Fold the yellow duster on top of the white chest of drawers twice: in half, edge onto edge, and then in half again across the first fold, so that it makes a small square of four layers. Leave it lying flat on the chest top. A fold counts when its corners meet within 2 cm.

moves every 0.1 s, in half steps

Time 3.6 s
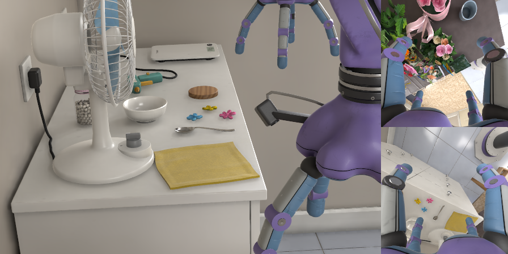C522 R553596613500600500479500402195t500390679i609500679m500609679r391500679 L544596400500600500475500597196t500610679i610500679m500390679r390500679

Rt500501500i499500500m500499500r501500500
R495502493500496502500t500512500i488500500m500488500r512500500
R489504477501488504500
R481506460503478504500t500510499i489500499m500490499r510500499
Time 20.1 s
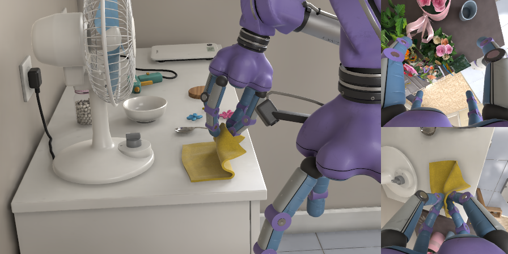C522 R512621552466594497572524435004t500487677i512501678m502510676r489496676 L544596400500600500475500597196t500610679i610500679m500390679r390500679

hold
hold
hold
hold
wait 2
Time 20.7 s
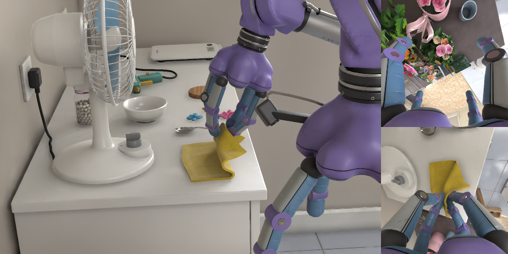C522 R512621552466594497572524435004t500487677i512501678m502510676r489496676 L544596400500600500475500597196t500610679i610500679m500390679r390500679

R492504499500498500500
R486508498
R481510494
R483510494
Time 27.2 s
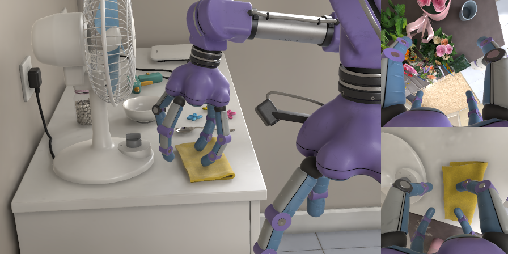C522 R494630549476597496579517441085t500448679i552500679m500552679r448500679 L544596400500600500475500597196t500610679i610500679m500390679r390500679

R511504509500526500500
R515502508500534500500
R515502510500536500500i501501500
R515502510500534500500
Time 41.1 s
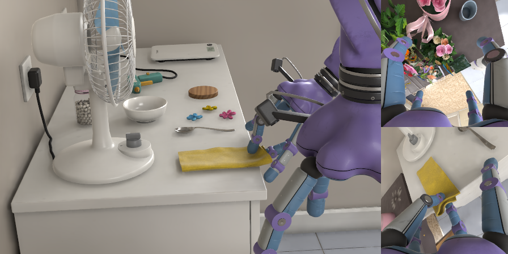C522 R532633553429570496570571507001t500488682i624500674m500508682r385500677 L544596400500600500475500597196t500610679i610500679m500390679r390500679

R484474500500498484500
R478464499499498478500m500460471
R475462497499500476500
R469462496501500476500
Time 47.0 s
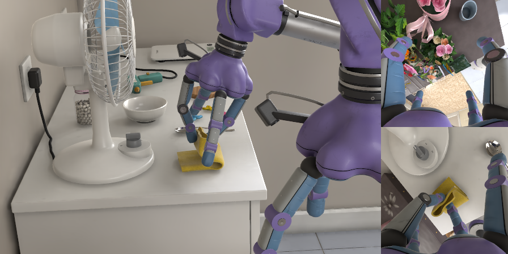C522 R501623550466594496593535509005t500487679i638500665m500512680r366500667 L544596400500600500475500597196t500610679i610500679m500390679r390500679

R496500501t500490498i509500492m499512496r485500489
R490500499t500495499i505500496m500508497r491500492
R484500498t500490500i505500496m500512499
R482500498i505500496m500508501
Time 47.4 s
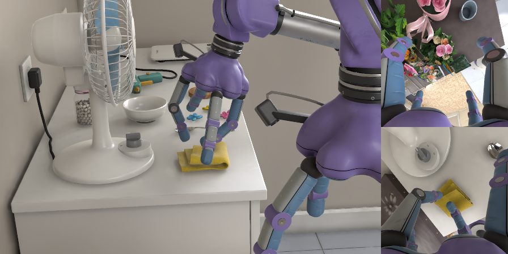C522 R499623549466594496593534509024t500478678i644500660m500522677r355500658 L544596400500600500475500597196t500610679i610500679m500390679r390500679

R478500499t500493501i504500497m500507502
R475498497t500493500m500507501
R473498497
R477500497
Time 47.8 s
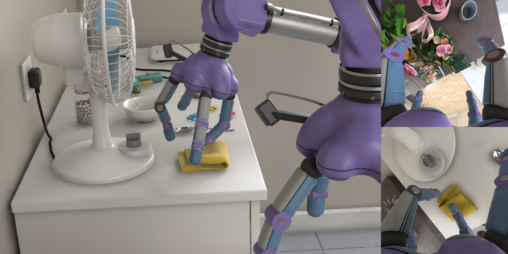C522 R493623549466594496594534509040t500470679i646500658m500530679r354500657 L544596400500600500475500597196t500610679i610500679m500390679r390500679

R488500500
hold
hold
hold
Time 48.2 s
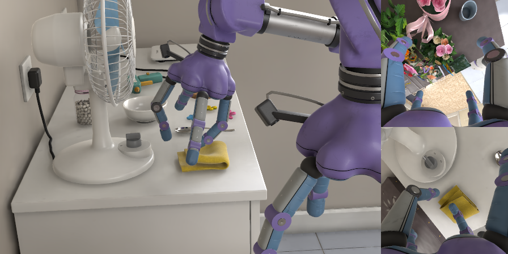C522 R492623549466594496593534509041t500470679i646500658m500530679r354500657 L544596400500600500475500597196t500610679i610500679m500390679r390500679

R513496506
R528492512
R539492517
R543496517
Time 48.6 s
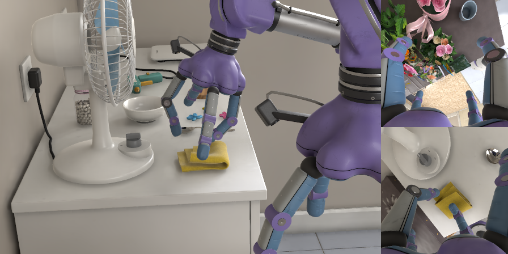C522 R499622552465594496593535509041t500470679i646500658m500530679r354500657 L544596400500600500475500597196t500610679i610500679m500390679r390500679

R542504515
R536510511
R521516507
R506520503
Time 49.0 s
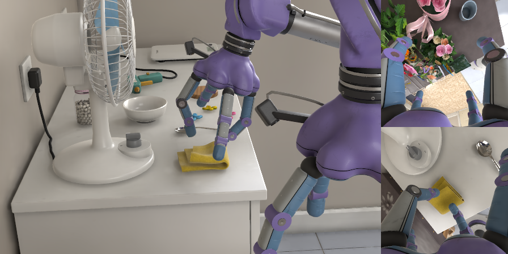C522 R505624554465594496593535509041t500470679i646500658m500530679r354500657 L544596400500600500475500597196t500610679i610500679m500390679r390500679

R494518499
R486512498
R484504498
R484502498
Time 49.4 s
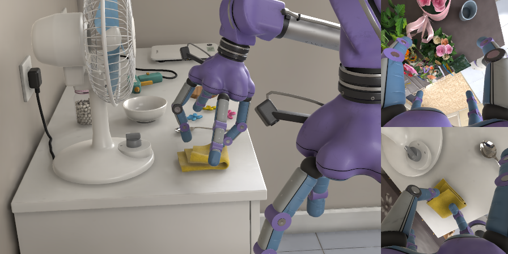C522 R502626553466594496593534509041t500470679i646500658m500530679r354500657 L544596400500600500475500597196t500610679i610500679m500390679r390500679

R482500498
R482498498
R490500499
hold
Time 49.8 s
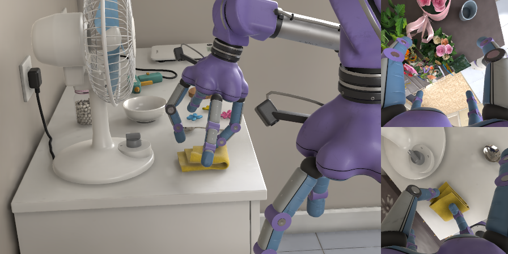C522 R499626553466594496593534509041t500470679i646500658m500530679r354500657 L544596400500600500475500597196t500610679i610500679m500390679r390500679

hold
R508488497
R517480492
R529484488
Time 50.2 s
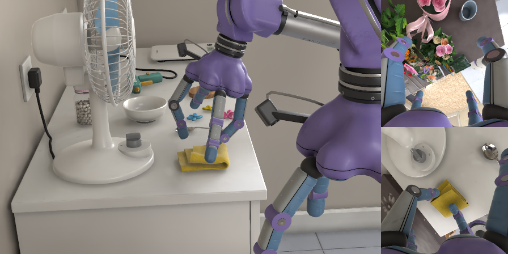C522 R502623552465594496593535509041t500470679i646500658m500530679r354500657 L544596400500600500475500597196t500610679i610500679m500390679r390500679

R535498487
R525510491
R511518494
R499520496
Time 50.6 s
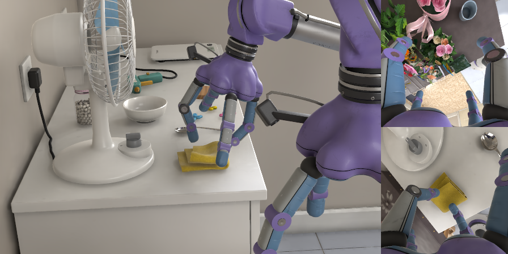C522 R506626550466594496593535509041t500470679i646500658m500530679r354500657 L544596400500600500475500597196t500610679i610500679m500390679r390500679

R494518499
R490510499
R486504498
R484500498
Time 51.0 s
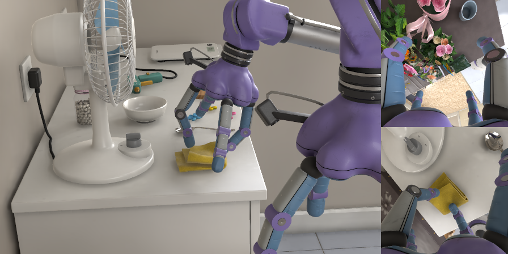C522 R503628550466594496593534509041t500470679i646500658m500530679r354500657 L544596400500600500475500597196t500610679i610500679m500390679r390500679

R484500498
R486500500
R486498498
hold
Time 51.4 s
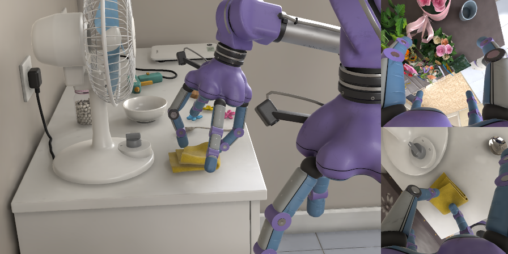C522 R500627550466594496593534509041t500470679i646500658m500530679r354500657 L544596400500600500475500597196t500610679i610500679m500390679r390500679

hold
hold
R510502501
R520502501
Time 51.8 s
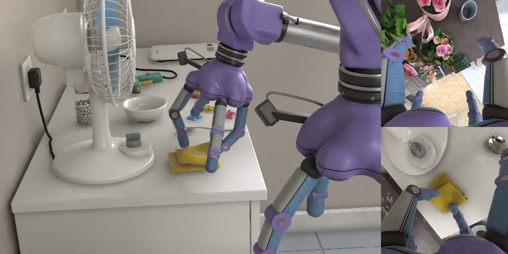C522 R502628550466594496593534509041t500470679i646500658m500530679r354500657 L544596400500600500475500597196t500610679i610500679m500390679r390500679

R527500503
R527500503
R529502502
R527500503
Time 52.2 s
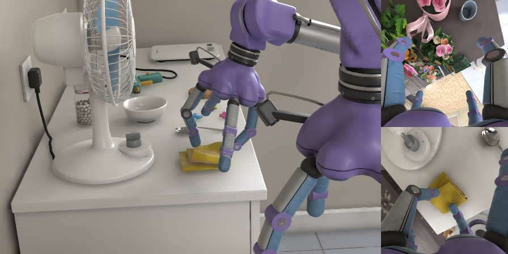C522 R508628550465594496593535509041t500470679i646500658m500530679r354500657 L544596400500600500475500597196t500610679i610500679m500390679r390500679

R525500503
R520498501t500493500m500507500
R514488500t500482500m500519500
R506476499502498498500t500477500m500529500
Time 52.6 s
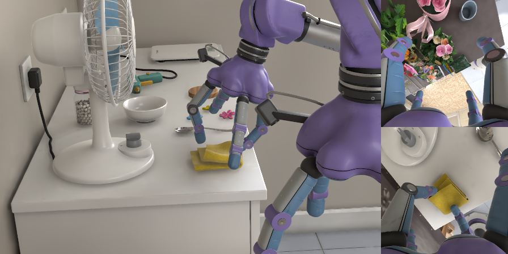C522 R512626550465594496593535510065t500457679i646500658m500542679r354500657 L544596400500600500475500597196t500610679i610500679m500390679r390500679

R500476498501496494500t500474500m500527500
R497484496501496490500
R496496497502494488500m500508500
R493502495504492485500
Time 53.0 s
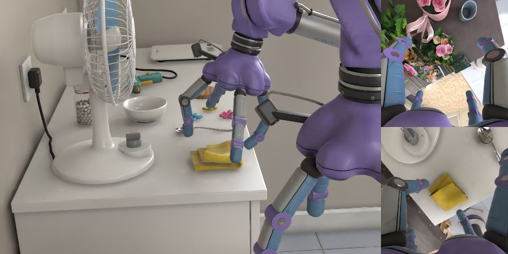C522 R511623550472596497595528514108t500436679i646500658m500563679r354500657 L544596400500600500475500597196t500610679i610500679m500390679r390500679

R493504495502492486500
R493504495502492486500
R493506495502492486500
R493506495502494488500
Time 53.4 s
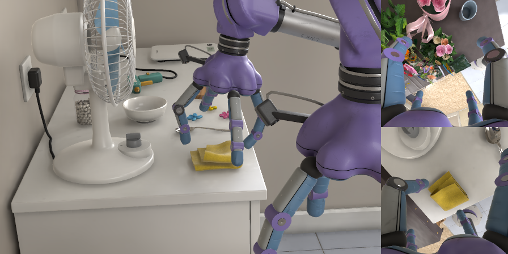C522 R510625549483599497596517520109t500436679i646500658m500564679r354500657 L544596400500600500475500597196t500610679i610500679m500390679r390500679

R494506497502494488500
R493504495502492488500
R493504495504492485500
R495504495504494487500
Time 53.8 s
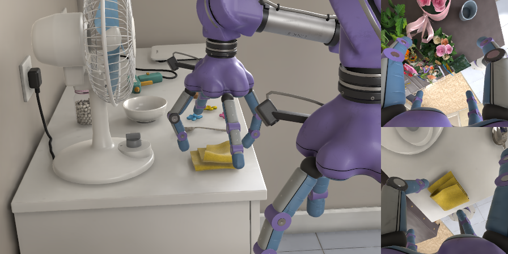C522 R509626548493600498597507525109t500436679i646500658m500564679r354500657 L544596400500600500475500597196t500610679i610500679m500390679r390500679

R497502496501496492500
R500502498500498498500
hold
R500500500
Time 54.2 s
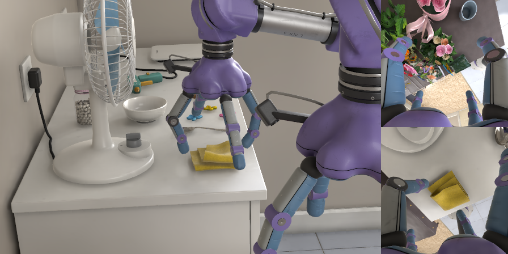C522 R509626547495600499596505527109t500436679i646500658m500564679r354500657 L544596400500600500475500597196t500610679i610500679m500390679r390500679

hold
R500504500t500499500m500501500
R500514500502500498500
R500522500501500494500
R498526500501500494500
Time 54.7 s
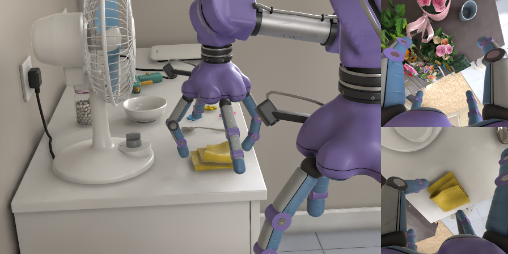C522 R509629547498600499596503527110t500435679i646500658m500564679r354500657 L544596400500600500475500597196t500610679i610500679m500390679r390500679

R498524500501500496500
R500524500501502496500
R498516498501500496500t500502500m500497500r500500501
R496506499t500509499i496500504m500487498r503500503
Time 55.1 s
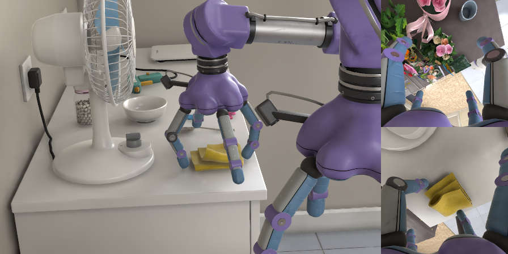C522 R509634547501600500596499526109t500435679i646500658m500564679r354500657 L544596400500600500475500597196t500610679i610500679m500390679r390500679

R496498499501498496500t500505500i501500500m500496500r500500501
R494496499t500505500i499500501m500494500r501500501
R494496499501498496500t500510498i497500503m500487498r505500504
R496498501501498496500t500512497i492500506m500483496r508500507
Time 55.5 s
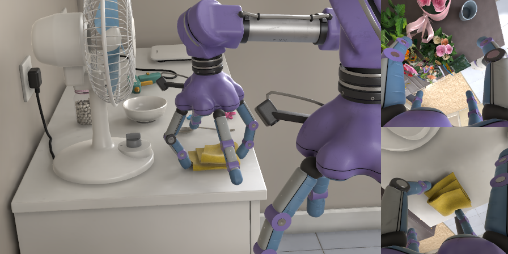C522 R508633547504600501596495528090t500444678i643500660m500554678r358500661 L544596400500600500475500597196t500610679i610500679m500390679r390500679

R496496499501500496500t500510498i490500508m500487497r508500507
R496498499501500496500t500504500i492500506m500495500r506500505
R494498499501498496500t500501501i497500503m500500501r503500502
R496498501501498494500t500496502i504500497m500506502r496500497
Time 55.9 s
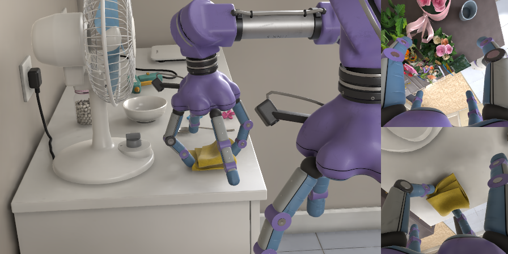C522 R507633547508600502596492528069t500454677i634500668m500542676r367500669 L544596400500600500475500597196t500610679i610500679m500390679r390500679

R496498501t500492502i510500492m500511503r490500492
Rt500492502m500512503r490500492
R500500500502500500500i508500493
Ri504500496m500504500r495500496
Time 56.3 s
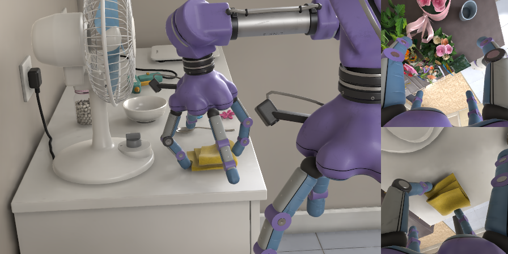C522 R507632547510599503595490529089t500445679i644500660m500554679r361500664 L544596400500600500475500597196t500610679i610500679m500390679r390500679

R500500498500500500500
Rr495500496
Rt500497500m500502500r495500496
Rm500502500
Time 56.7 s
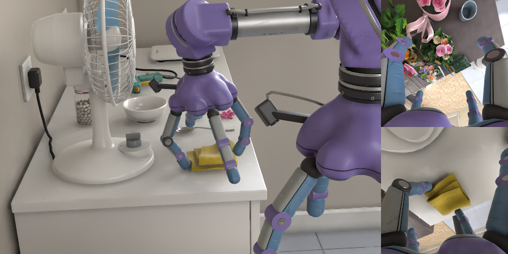C522 R507632547510599503595490529092t500444679i646500658m500556679r356500659 L544596400500600500475500597196t500610679i610500679m500390679r390500679

R500498502t500495500m500505500
R502498502500502500500m500504500r498500498
R502494500498504502500t500501500m500499500r498500498
R500482498499504506500t500510498i498500502m500487498r500500499
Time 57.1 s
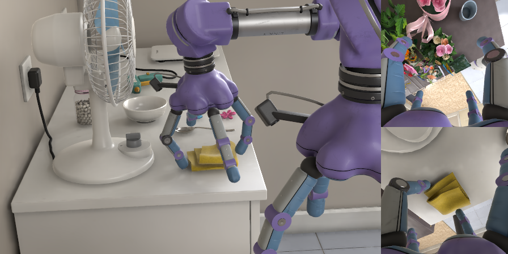C522 R507632547509600502596491527100t500440679i646500657m500560679r356500659 L544596400500600500475500597196t500610679i610500679m500390679r390500679

R498468500497504510500t500505500i501500500m500496500r498500498
R496460499496508513500t500512500m500489500
R498462498498516512500t500510501m500490501
R497476496499528508500t500512500m500489500
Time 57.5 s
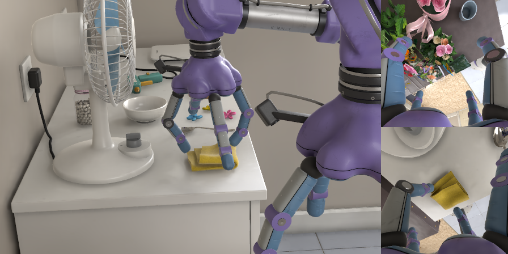C522 R506624547500600500598500521074t500454679i645500658m500547679r357500661 L544596400500600500475500597196t500610679i610500679m500390679r390500679

R499490496499534504500t500512500i501500499m500489500
R499498496498538502500t500512500m500488500
R499500496498538502500t500505500m500489500
R499502496498538502500t500505500m500495500
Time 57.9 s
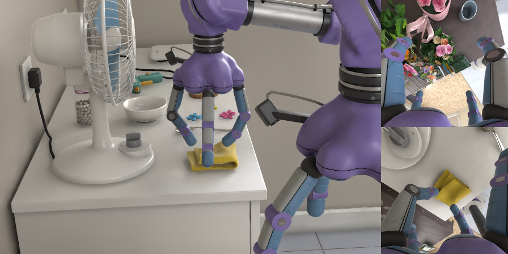C522 R506623546497600500600503493047t500467679i644500659m500534679r357500660 L544596400500600500475500597196t500610679i610500679m500390679r390500679

R499502496498536502500t500502499m500498499
R499500496500536502500t500509497i499500500m500491496r499500499
R499498496500538502500t500501500i502500498m501500500r497500497
R499498494498538502500t500503499i501500499m500494498r498500498
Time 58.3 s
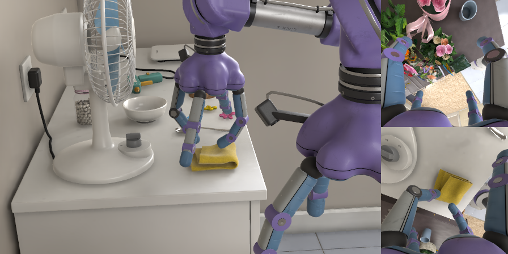C522 R505623545495600500594504466035t500473677i641500662m500527677r358500661 L544596400500600500475500597196t500610679i610500679m500390679r390500679

R499500494498538502500t500507497i499500501m500489495r502500501
R499500494498536502500t500501500i504500496m499500500r496500497
R501500496500536502500t500502500i502500498m500498500r497500498
R501500496500538502500t500494503i505500496m500508505r491500492
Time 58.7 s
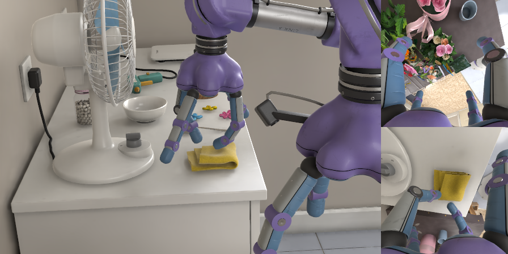C522 R505623544494600501581505441029t500475677i641500662m500524676r359500662 L544596400500600500475500597196t500610679i610500679m500390679r390500679

R499502494498538502500t500495502m500506503r495500496
R499502496498536502500
R499500496500536502500i504500496
R499500496500538502500
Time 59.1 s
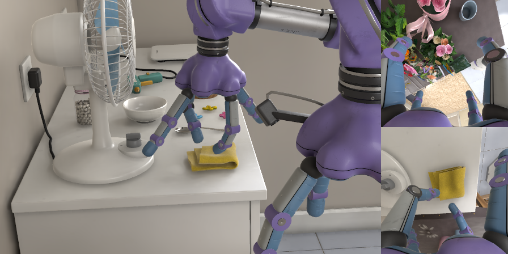C522 R505623543493600502561506421040t500470679i643500660m500530679r355500659 L544596400500600500475500597196t500610679i610500679m500390679r390500679

R499500496498538502500r498500498
R499500496498536502500i503500497
R499500496501536504500
R499500494501538504500i503500497
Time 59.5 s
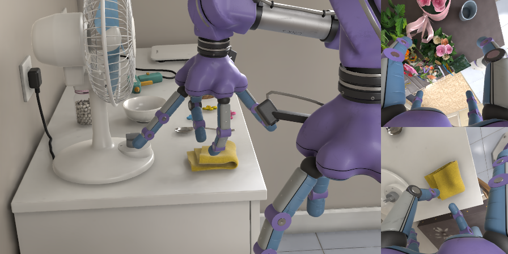C522 R505623542491600504536507407040t500470679i642500661m500530679r356500659 L544596400500600500475500597196t500610679i610500679m500390679r390500679

R501500494498538502500
R499500496498534502500
R499500496500530502500i503500497
R500500498500518500500
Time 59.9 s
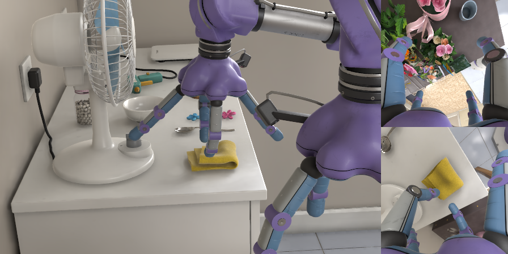C522 R505623541490599506510507401040t500470679i641500662m500530679r356500659 L544596400500600500475500597196t500610679i610500679m500390679r390500679

Ri503500497
R500500502500500500500i503500497
R500500500i506500494
hold
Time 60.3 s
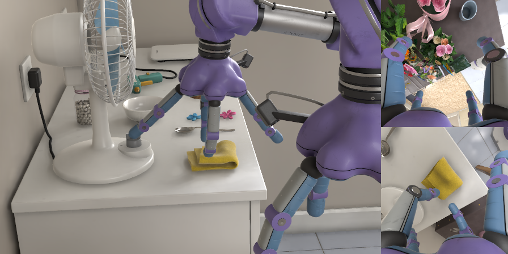C522 R505623541491599506508507401040t500470679i639500663m500530679r356500659 L544596400500600500475500597196t500610679i610500679m500390679r390500679

R498506498t500502499i507500494m500497499r498500498
R498514498502500500500t500509496i504500497m500487494r501500501
R498522498504500501500t500503499i505500495m500496498r498500498
R497524496506500501500t500509496i500500499m500487494r501500500
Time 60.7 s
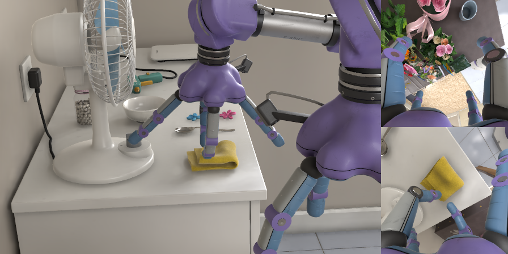C522 R504626541490599508508509401027t500476677i644500660m500522675r357500660 L544596400500600500475500597196t500610679i610500679m500390679r390500679

R497526496t500499503i503500497m500503504r497500497
R496522497504500501500t500502499i500500501m500497499r498500498
R498516500t500498503i502500498m500504504r495500495
R498506500t500502499i499500501m500497499r496500497
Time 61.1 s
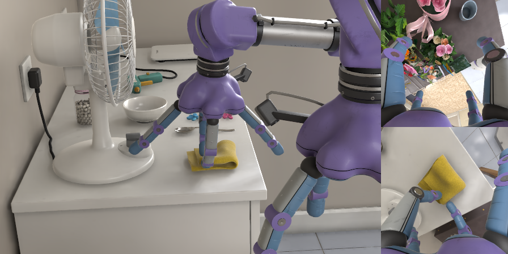C522 R504630541490599510508511401024t500477678i644500659m500521677r359500662 L544596400500600500475500597196t500610679i610500679m500390679r390500679

R499502504t500508497i493500505m500489495r500500499
R499500506t500500501i501500499m500500501r496500496
R501498506t500506497i498500502m500492496r501500500
R501498506t500513493i495500504m500483490r506500505
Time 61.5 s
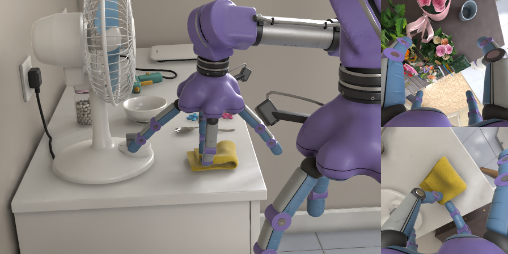C522 R504630542490599510508511401010t500484675i642500660m500513674r358500660 L544596400500600500475500597196t500610679i610500679m500390679r390500679

R501498506t500518489i492500506m500475483r508500506
R499496506498500498500i492500506m500482488r508500506
R501496506496500499500t500512493i492500505r508500505
R499496504494500499500i492500505r508500505
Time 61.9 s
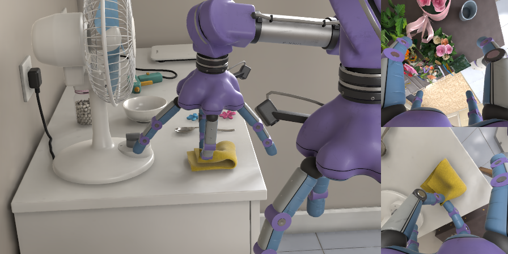C522 R504629543491599508508509401002t500488674i632500668m500509672r368500668 L544596400500600500475500597196t500610679i610500679m500390679r390500679

R500498502i492500505r508500505
R498498502498500500500t500512492i492500505m500482488r508500505
R500500500i491500505r508500505
Ri491500504r508500504
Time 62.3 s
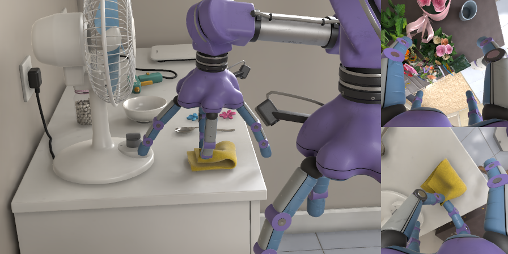C522 R504629543491599507508508401001t500488674i621500674m500509672r378500674 L544596400500600500475500597196t500610679i610500679m500390679r390500679

Rt500513492i493500504r508500504
hold
hold
hold
Ri499500500
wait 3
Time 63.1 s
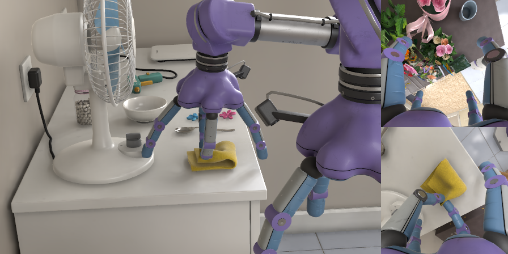C522 R504629543491599507508508401001t500488674i615500677m500509672r384500677 L544596400500600500475500597196t500610679i610500679m500390679r390500679

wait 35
R498494500
R496488501
R494486499
R492488499
